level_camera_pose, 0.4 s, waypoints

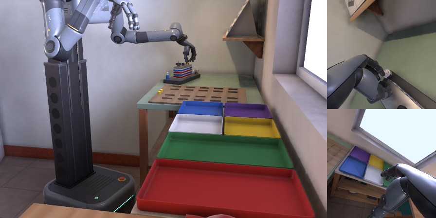R -156 37 1275, 0 100 0, 88 0 -48, 96, tips 17 -13 122, 29 106 123, 6 107 125, -18 107 121. L 166 272 2088, 1 100 0, -77 1 -63, 33, tips 24 -22 123, 26 -73 125, 6 -70 124, -14 -43 56. Base. Camera 1198, 0 28 96, 100 0 0
R461509569500600500588500452096t500500500i500500500m500500500r500500500 L542568772501600500423501437033t500500500i500500500m500500500r500500500 B500500500

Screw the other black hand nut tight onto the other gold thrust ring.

L543568781500600500423500437028t493504501 B500500502
